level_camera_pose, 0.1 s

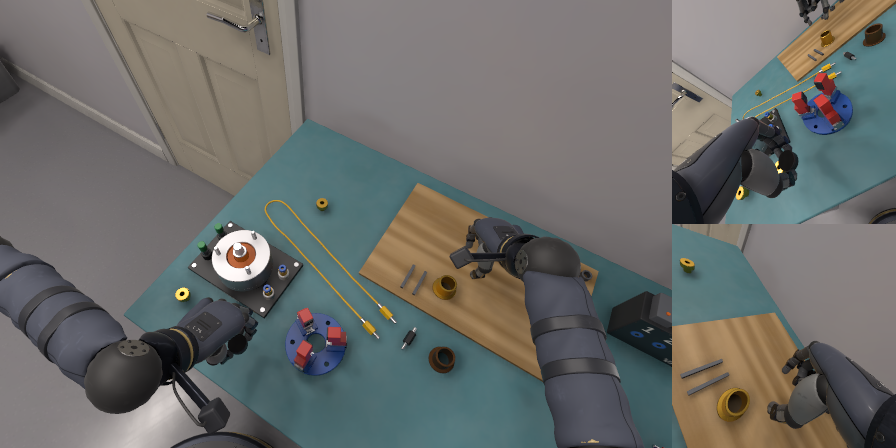R 271 632 310, 0 100 0, 4 0 100, 30, tips 15 16 124, 15 78 125, 7 44 74, -10 40 66, -21 39 60. L -149 631 151, 0 100 0, -53 0 -85, 24, tips 15 -28 124, 24 -67 126, 6 -66 125, -10 -43 56, -22 -42 51. Camera 703, 2 86 52, 100 -2 0
R568658328500600500504500600030t500500500i500500500m500500500r500500500l500500500 L463658288500600500447500415024t500500500i500500500m500500500r500500500l500500500

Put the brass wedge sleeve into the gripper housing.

R566658326500600500504500600030i500501500 L463658288500600500447500415008t502487496i498510497m500503499
